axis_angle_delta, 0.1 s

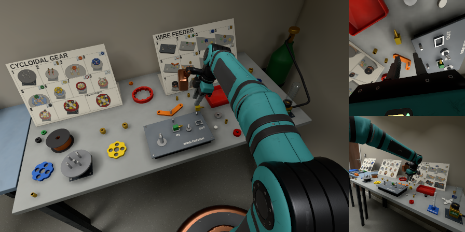R 616 -10 95, 5 32 -95, -99 11 -2, 32. Camera 16 186 734, 64 -10 -76, -22 -97 -6

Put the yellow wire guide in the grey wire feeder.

position: 1.7 -2.0 -2.9; rotation: 0.30 0.42 -0.85 2.3
